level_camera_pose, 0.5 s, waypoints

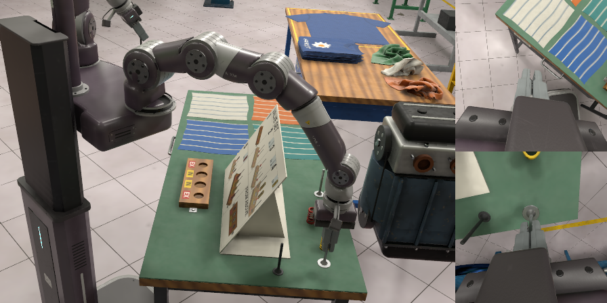R 301 809 940, 0 100 0, 100 0 -4, 6. L -284 575 1808, 48 84 26, 47 1 -88, 6. Base. Camera 1732, 3 51 86, 100 -6 0
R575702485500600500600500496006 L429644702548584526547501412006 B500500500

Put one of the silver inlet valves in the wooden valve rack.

R567652495500600500600500496003 L429644702548584526547501412003
